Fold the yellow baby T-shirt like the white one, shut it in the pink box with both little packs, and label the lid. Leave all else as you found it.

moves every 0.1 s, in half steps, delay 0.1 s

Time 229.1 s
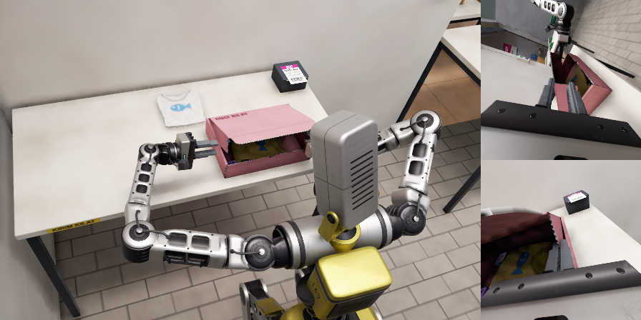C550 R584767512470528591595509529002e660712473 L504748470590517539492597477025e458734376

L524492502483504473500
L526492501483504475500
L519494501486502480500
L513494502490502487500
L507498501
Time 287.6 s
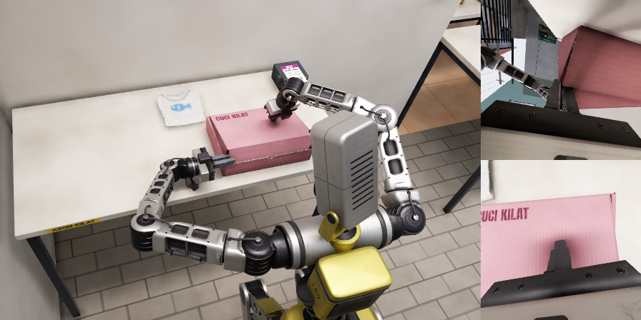C550 R553767524485594530589500546000e625711474 L519770478594501535465502594009e459748391

L502500496
L502502496
R500506500
L499502498
L495500496e499492498
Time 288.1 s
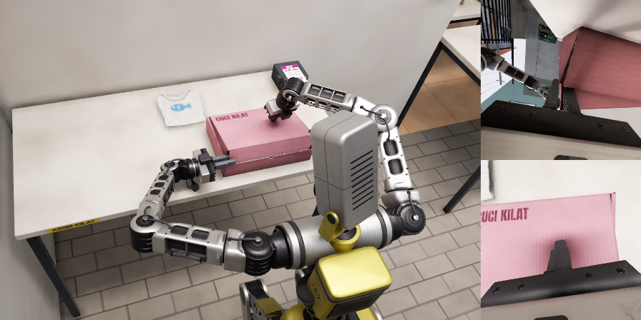C550 R553767524485594530589500546000e625711474 L519771477594501535465501594011e459748390

L487500493
L479500491
L472500491
L465500490
R502508503 L458498487
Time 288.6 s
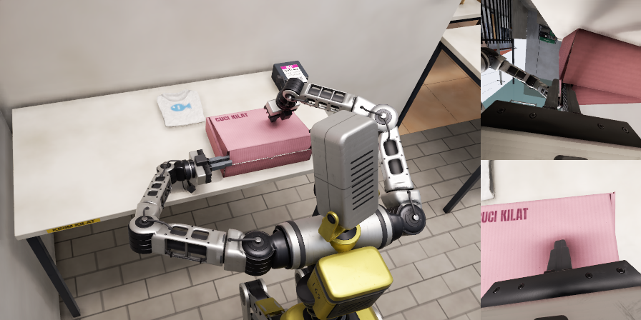C550 R553767524484594530589500546000e625711474 L515771476594501535465501594010e459747388

R502510503 L454496484
R502512503 L454494484
R501514502 L457490485
R502514503 L460484486
R502512503 L468484488
